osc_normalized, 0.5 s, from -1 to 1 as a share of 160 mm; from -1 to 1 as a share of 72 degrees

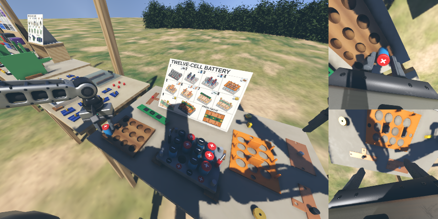R 380 -400 182, 0 0 -100, 99 12 0, 110. L 390 349 64, 0 0 -100, -45 89 0, 42. Base. Head 12 41. Camera 123 17 460, 74 16 -65, 21 -98 0

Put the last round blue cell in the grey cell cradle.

[0.000, 0.000, 0.000, 0.000, 0.000, 0.000, -1.00, -0.003, -0.018, 0.104, 0.000, 0.000, 0.000, 0.63, 0.000, 0.000, 0.000, 0.000, 0.000]
